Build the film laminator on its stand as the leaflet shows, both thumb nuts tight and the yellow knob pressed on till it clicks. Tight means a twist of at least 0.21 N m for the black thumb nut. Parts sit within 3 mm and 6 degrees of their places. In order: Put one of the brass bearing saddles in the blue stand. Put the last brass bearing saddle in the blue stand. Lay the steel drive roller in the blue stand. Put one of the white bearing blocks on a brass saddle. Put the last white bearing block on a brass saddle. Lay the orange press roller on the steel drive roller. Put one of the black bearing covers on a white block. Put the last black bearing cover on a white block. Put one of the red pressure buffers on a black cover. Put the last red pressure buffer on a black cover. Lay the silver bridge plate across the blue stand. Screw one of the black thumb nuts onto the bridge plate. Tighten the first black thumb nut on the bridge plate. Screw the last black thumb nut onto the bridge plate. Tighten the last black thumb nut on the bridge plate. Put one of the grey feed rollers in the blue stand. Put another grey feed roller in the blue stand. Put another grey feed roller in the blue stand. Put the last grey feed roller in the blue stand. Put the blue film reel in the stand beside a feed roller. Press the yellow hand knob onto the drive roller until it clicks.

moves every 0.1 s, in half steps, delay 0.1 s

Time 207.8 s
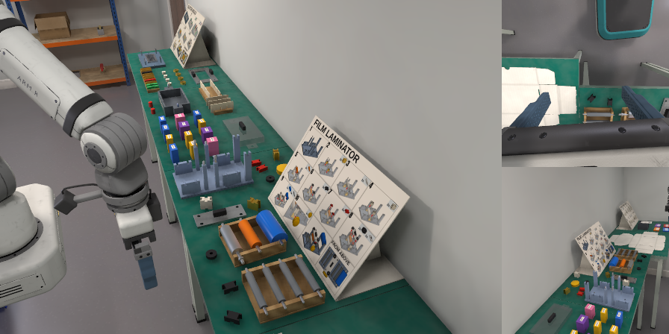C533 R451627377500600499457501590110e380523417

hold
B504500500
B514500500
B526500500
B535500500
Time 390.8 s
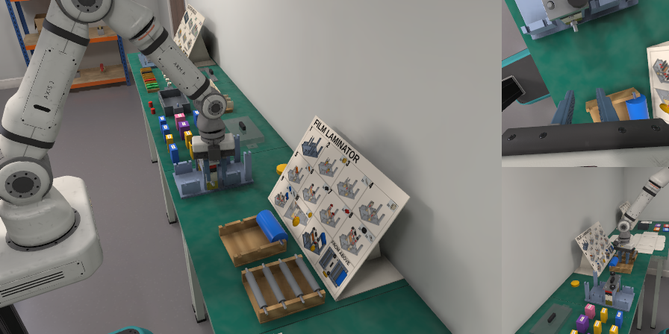C533 R472663490499600501599501515033e421534463

R534524392499482499500
R533520390499484499500
R534518392500486500500
R536516390499488499500
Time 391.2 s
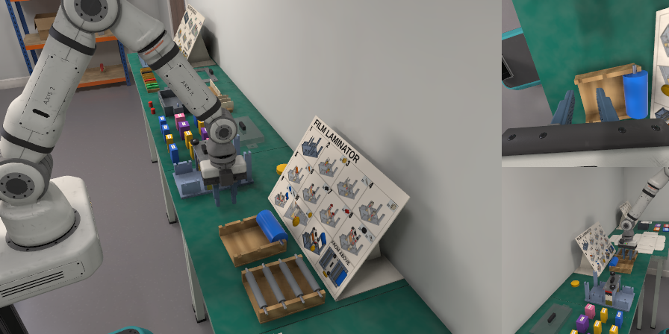C533 R479668468499600501596501527033e427536453

R536514390499490499500
R536514390
R536512390
R536514390
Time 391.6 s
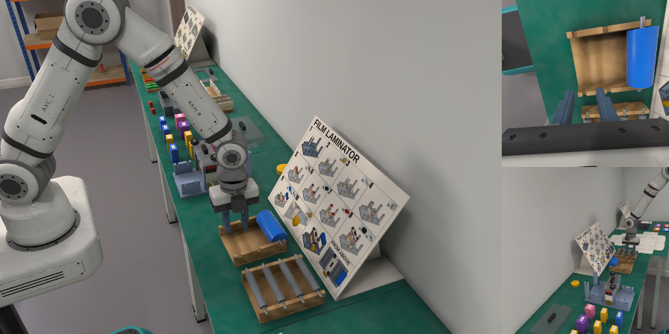C533 R487671446499600501594501533033e433539442

R534514395
R532516400
R528518413
R522522430
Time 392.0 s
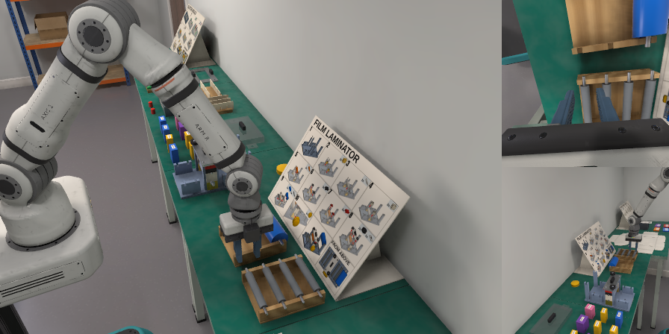C533 R494674424499600501594501533033e439543431

R519520451
R511518471
R504512487
R501506496
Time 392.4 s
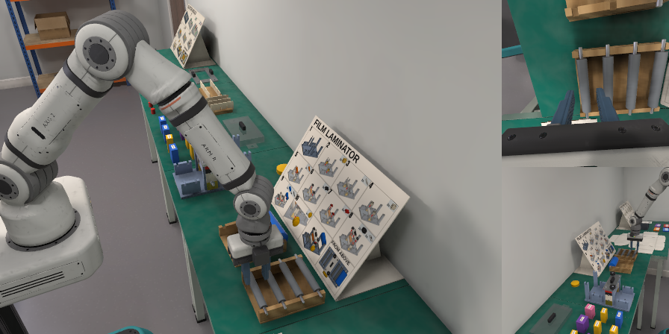C533 R498679413499600500594501533033e443548424

hold
hold
hold
R499512501
R499524501
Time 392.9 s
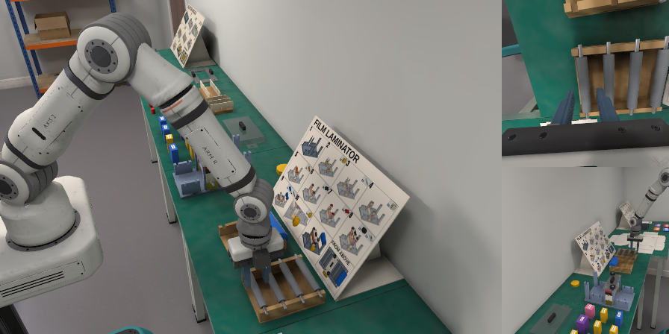C533 R498679413499600500594501533033e443549424

R499536501
R499538501
R497530500
R499520499
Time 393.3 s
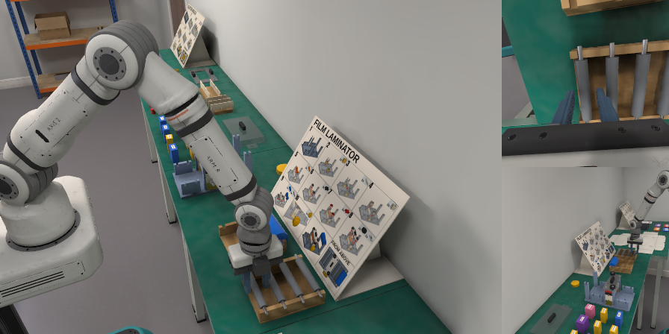C533 R498686413499600500594501533033e446552424

R501508499
hold
hold
R499500501500500500477
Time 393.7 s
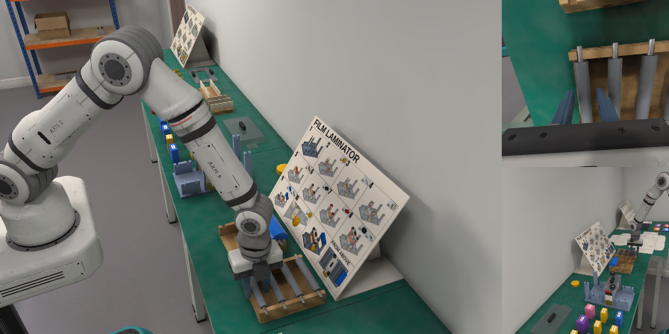C533 R498688413499600500594501533033e448554423

hold
hold
hold
hold
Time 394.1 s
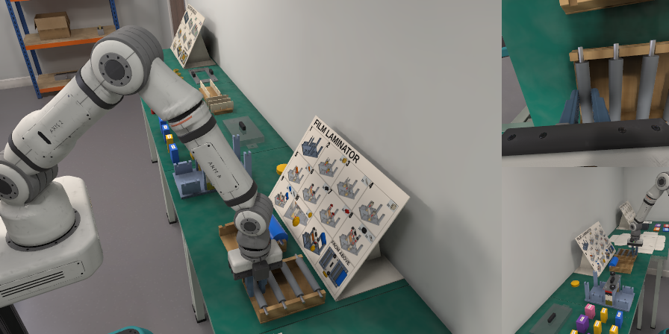C533 R498688413499600500594501533017e448554423

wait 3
R500484500
R500466500
R500454511
R498456528
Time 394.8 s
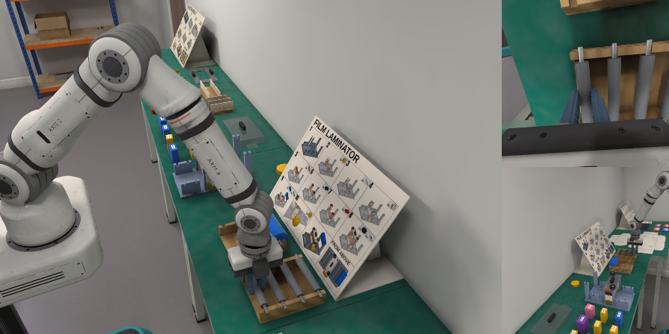C533 R498687413499600500594501533017e446552424

R493466557
R488476582
R485484602
R484488612
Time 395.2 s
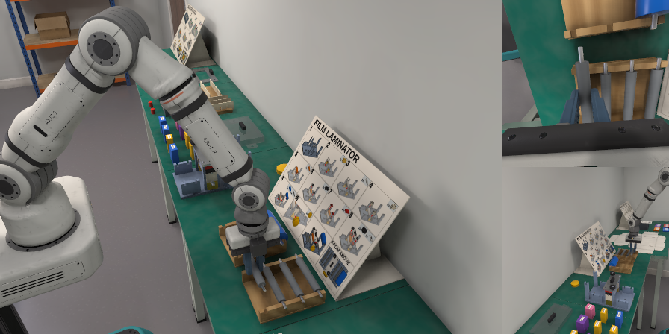C533 R496678423499600500594501533017e442547430

R486486616
R483482616
R484474615501500501500
R484470612500500503500
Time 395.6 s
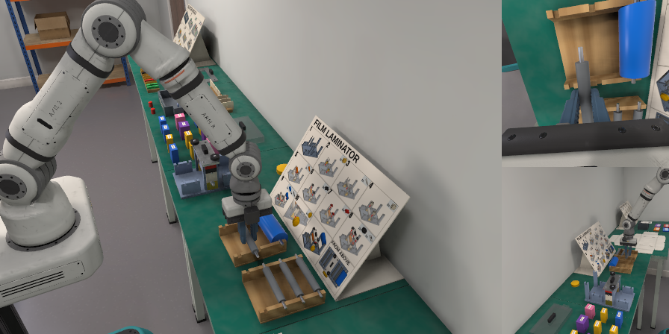C533 R493676443499600500594501533017e439543443

R484468612499500504500
R483468611500500506500
R481468612499500507500
R480470611499500507500
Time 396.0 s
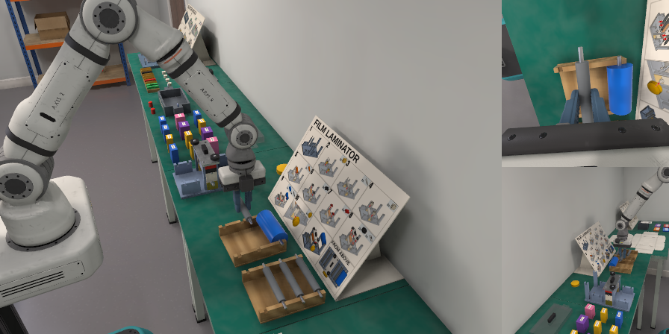C533 R489669469497600499594503533017e434541455

R481472612497500509500
R480474611499500510500
R481478612499500510500
R480480614499500510500
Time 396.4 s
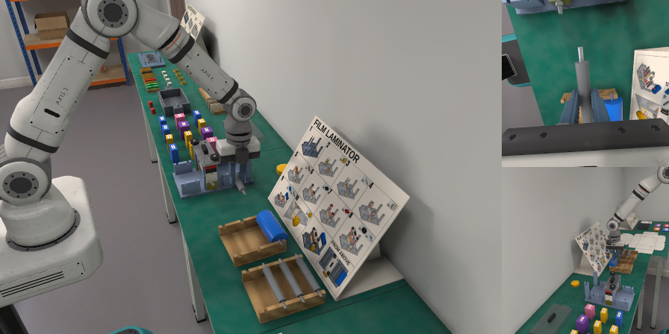C533 R485663492491600497594509533017e431541466

R481484615497500509500
R481488615497500509500
R480494614499500507500
R480498611500500508500
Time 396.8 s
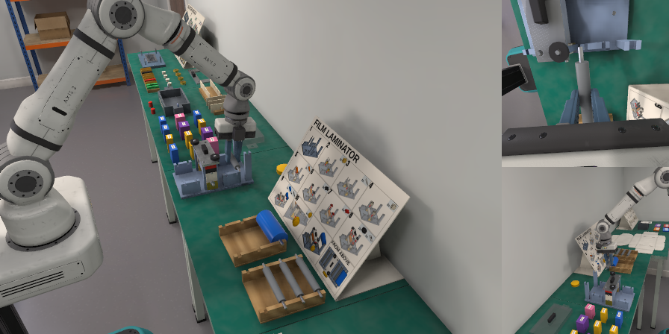C533 R481660516485599494593516532017e430546477

R480504602499500507500
R481510592500500506500
R482520571500500503500
R485530547
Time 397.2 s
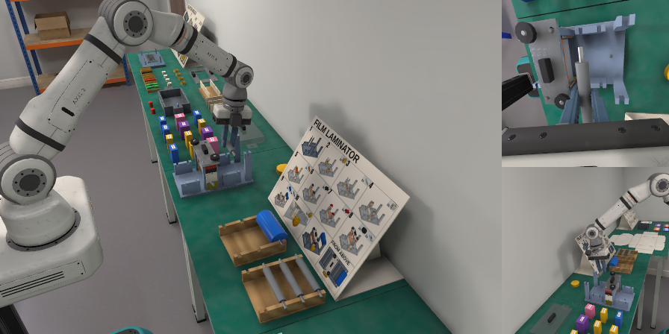C533 R477660534481598493592521532017e430553489

R483550520
R480566503
R480568495
R483560495
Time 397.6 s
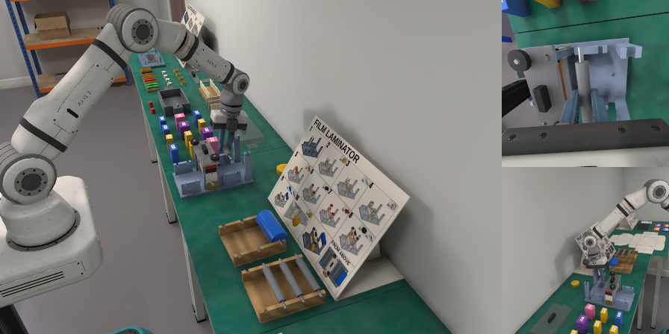C533 R473670543480598493592522532017e431559494

R489544495
R493526496
R497510497
R499502499
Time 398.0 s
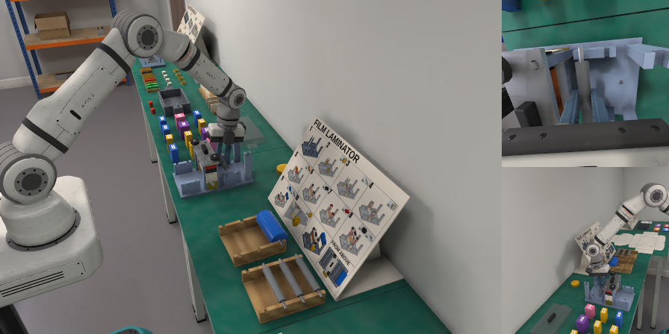C533 R471680542480598493592521532017e433562497

hold
hold
R497500500
R496502499500498503500
R496508499
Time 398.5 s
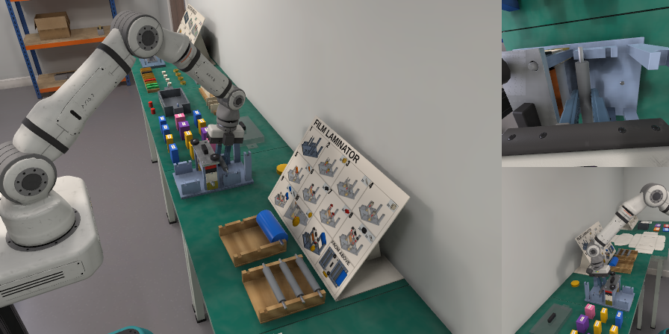C533 R470680542480598493592521532017e433563497

R499512499
R499516499
R499518499
R500516500
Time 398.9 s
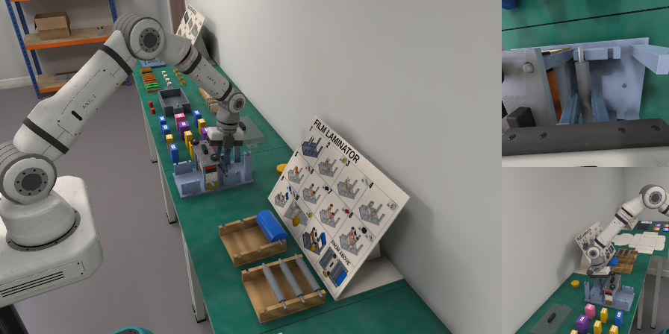C533 R470683541479597493592523533017e434564497

R500510500
R500504500
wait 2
R500500500500500500514
R500500500500500500508
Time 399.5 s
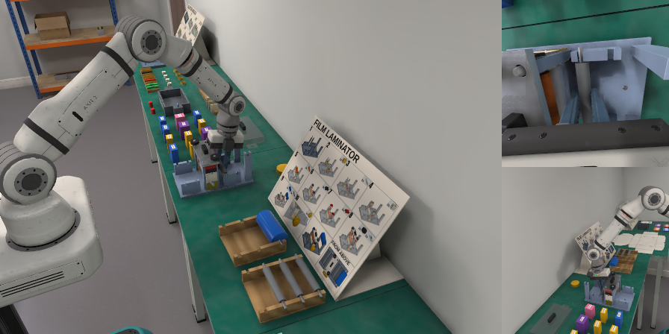C533 R470685541479597493592523533017e434565498

hold
hold
hold
hold
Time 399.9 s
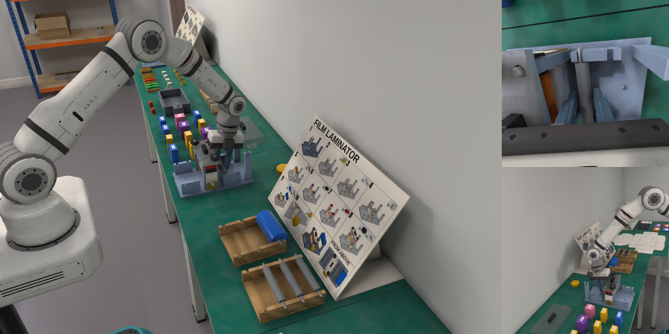C533 R470685542479597493592523533025e434566498

R501490499
R504474501
R511452503
R517428505
R521418507
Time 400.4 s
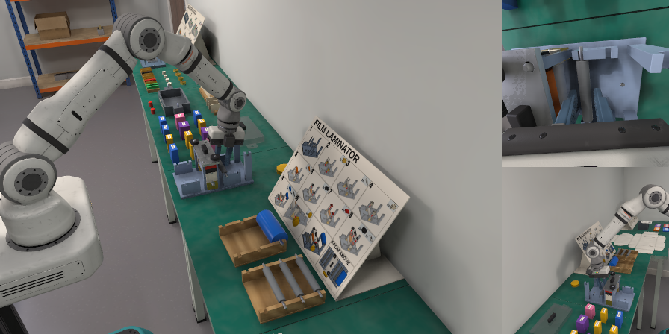C533 R471680542479597493592523533025e433563497

R520418505
R520434494
R519452477
R523470450501500499508
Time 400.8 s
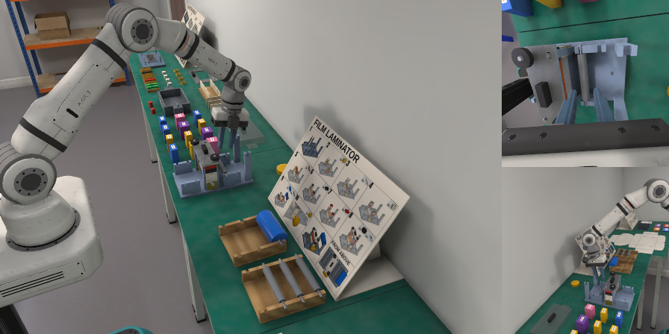C533 R475665542479597493592522533025e431557493

R528480422
R535488400501500496500
R536498390500500494500
R536504387500500494500
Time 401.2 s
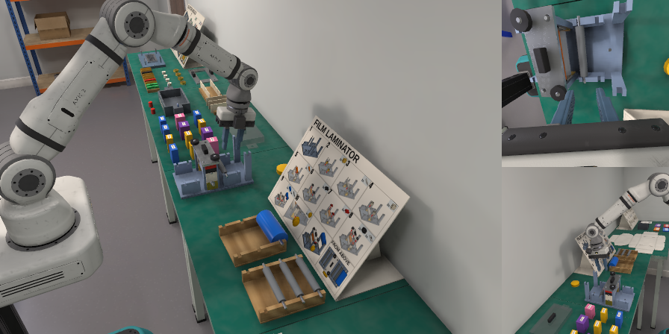C533 R481660528480598494592521533033e432552484

R534508386501500496500
R536512385503500494500
R533516385501500493500
R530522388501500493500
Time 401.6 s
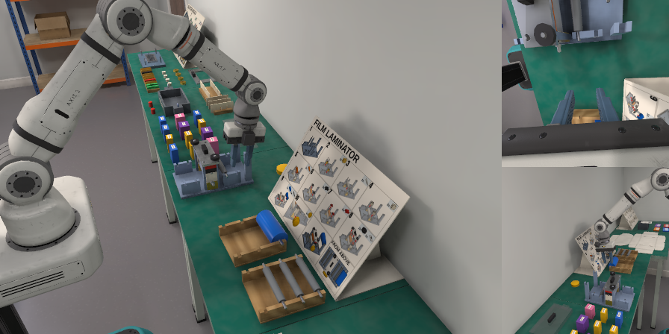C533 R487661508483598495593518533033e435547472

R527526388501500493500
R526526386501500493500
R523524386501500493500
R521520385501500493500
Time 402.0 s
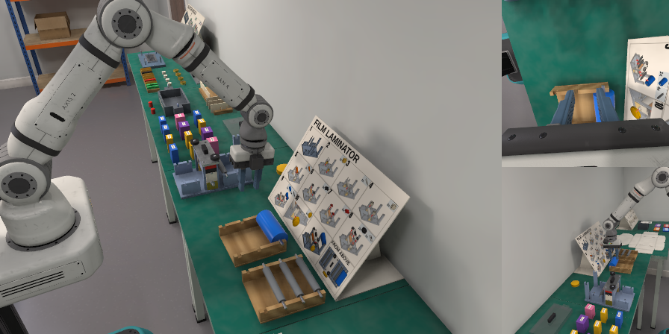C533 R494667482488599497593512534033e438546461

R523516383500500494500
R523514383500500494500
R523512383501500493500
R523512383501500493500
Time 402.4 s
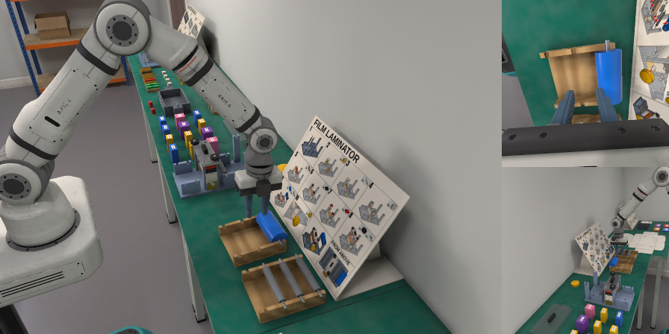C533 R499670461492600498594508534033e441546449

R521514385500500494500
R523516389501500496500
R522518393501500496500
R519518402
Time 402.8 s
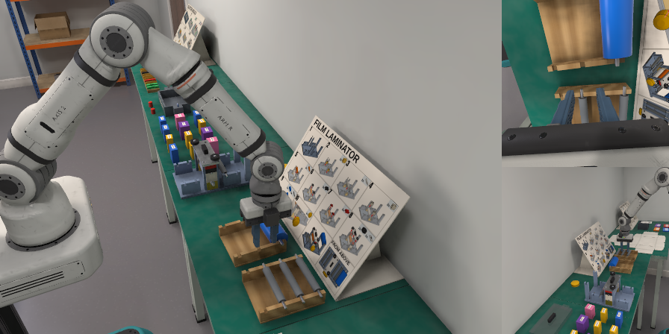C533 R504673435496600500594503534033e444548437

R515520420500500497500
R513520446
R508518469
R503514486499500499500
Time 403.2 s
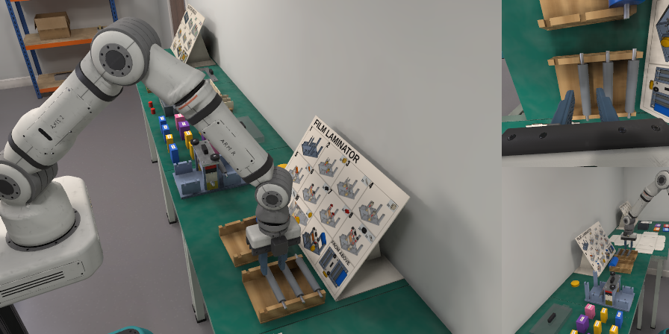C533 R508678418498600501594501534033e447552428

hold
hold
hold
R500510500
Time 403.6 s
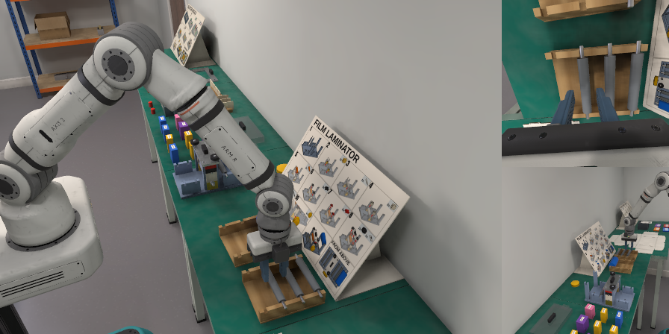C533 R508679417499600500594501534033e448553426

R500522500
R499534499500502500500
R499538499
R497530500
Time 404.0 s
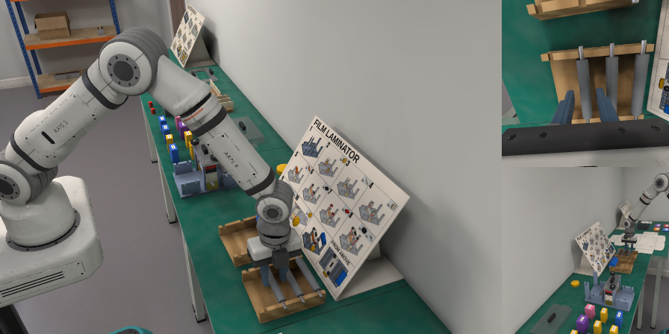C533 R508684417499600500594501533033e450555426

R499518501
R500508500
R500502500
hold
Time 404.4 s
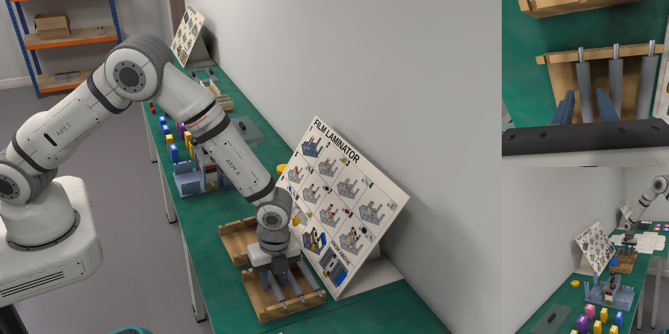C533 R508688417499600500594501533033e452558426

R500498500500500500477
hold
R500500500
hold
hold
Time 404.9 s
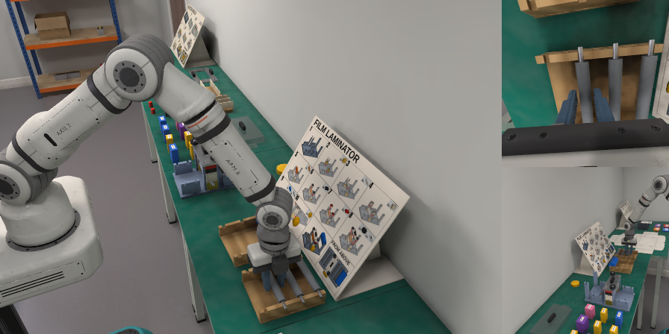C533 R508688417499600500594501533020e452558426

hold
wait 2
R500484500
R499468501
R492456512
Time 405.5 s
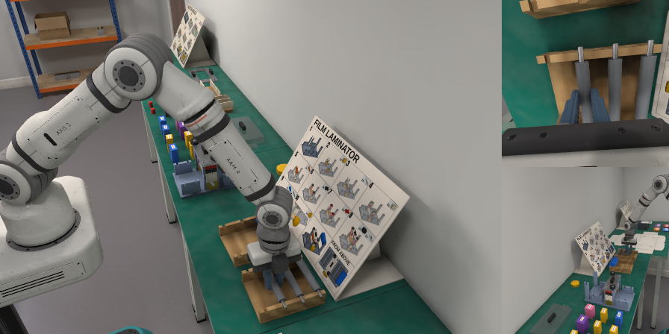C533 R508686417499600500594501533017e451558426

R484458526
R469462550
R454470572
R444476588
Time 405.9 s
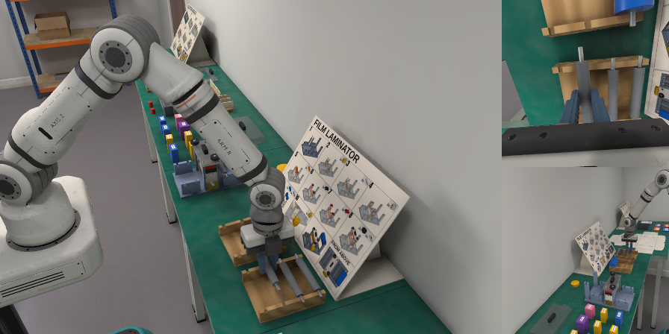C533 R505679422499600500594501533017e446551429

R440482595
R440484598
R439484599
R441484599503500497500
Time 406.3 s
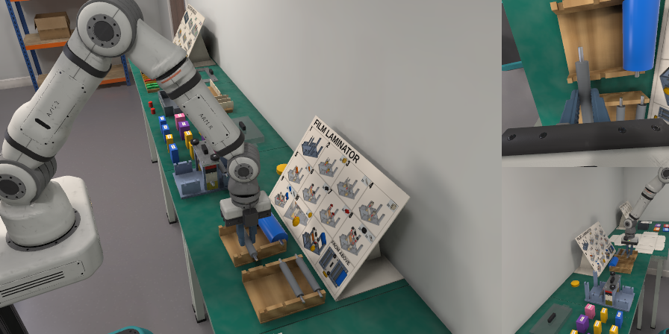C533 R491674443499600500594501533017e438543440

R443484600503500494500
R444482602503500494500
R446482603503500494500
R447480602503500494500
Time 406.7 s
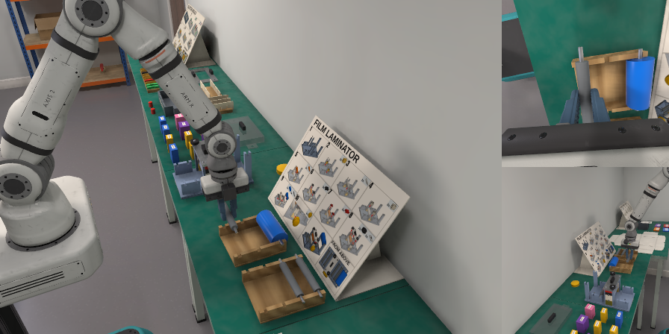C533 R479671463503600501594497533017e429537450

R447476602504500493500
R447472602504500493500
R447470602504498493500
R447472602504498493500
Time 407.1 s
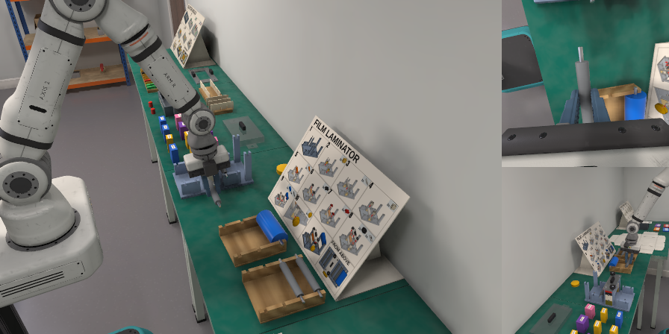C533 R469667481507600502594492533017e419532459

R446476600504500493500
R446480600504500493500
R446482600504500493500
R444486602503500494500
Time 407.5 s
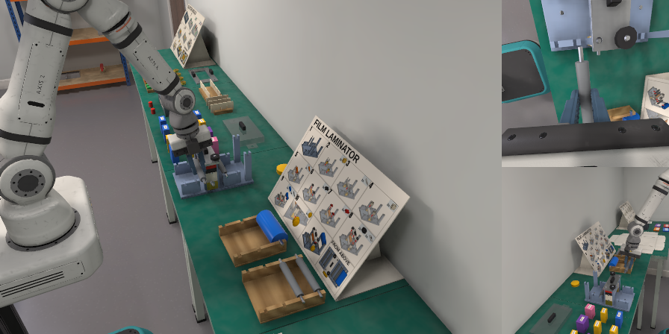C533 R457662504513599505593486533017e409529466

R444492602503500494500
R448498595504500496500
R454506583503500497500
R469516564503500497500
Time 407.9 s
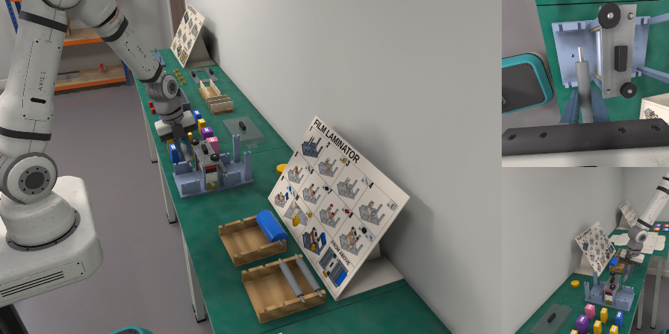C533 R445661523517598506593482532017e402530474

R483530547
R501550528
R513564515
R520568508
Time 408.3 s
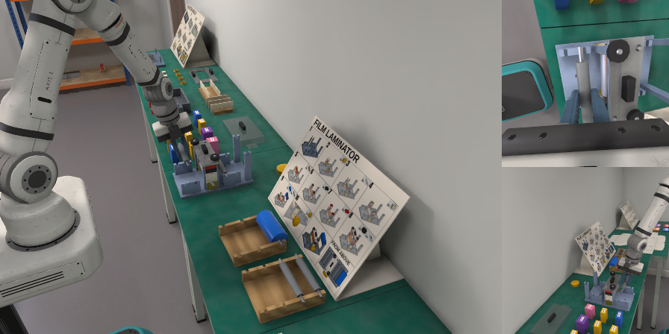C533 R442668532518598507593481532017e403534483

R520562505
R513544504
R507528501
R503512500
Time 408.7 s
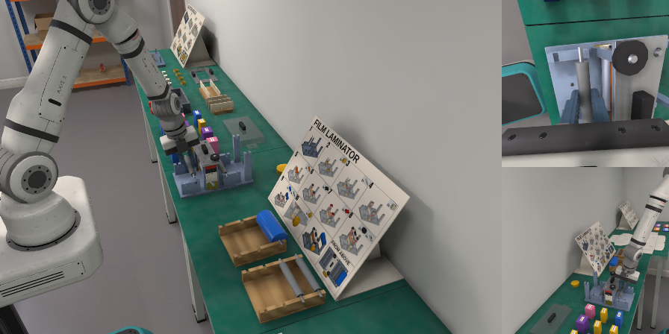C533 R446680533518598507593481532017e410541491

hold
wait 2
R501500499
R503502500499498499500
R503510500
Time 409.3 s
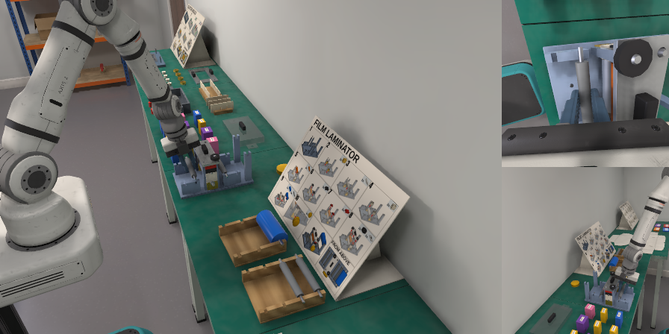C533 R446681533518598507593480532017e411543492

R500518500
R500520500
R500516500
hold
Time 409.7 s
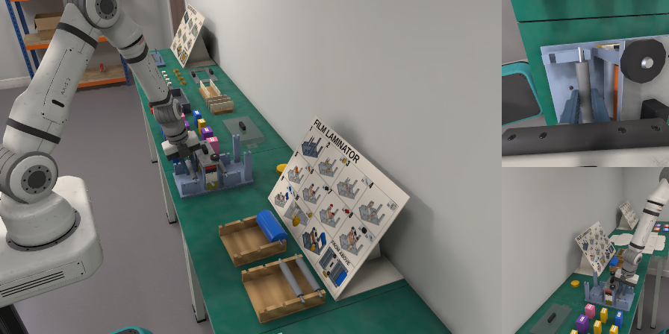C533 R447684533519598507592480533017e412545494

hold
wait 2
R499500499500500500515
R499500499500500500508
hold
